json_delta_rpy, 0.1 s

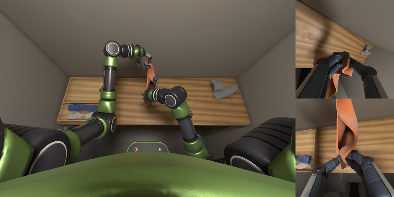R 412 -10 272, 49 13 -86, 3 -99 -13, 0, tips 0 -8 146, 12 6 148, -12 3 147. L 587 -1 306, 8 -51 -85, 32 -80 51, 0, tips 0 7 145, 12 -1 146, -12 -3 148. Base. Head 0 66. Camera 93 0 918, 41 0 -91, 0 -100 0

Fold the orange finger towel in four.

{"right": {"position": {"x": -3.8, "y": 0.1, "z": 0.5}, "rotation": {"roll": 0.0, "pitch": 1.2, "yaw": 0.2}}, "left": {"position": {"x": 0.5, "y": -1.5, "z": -5.4}, "rotation": {"roll": 2.2, "pitch": -1.0, "yaw": -1.5}}}
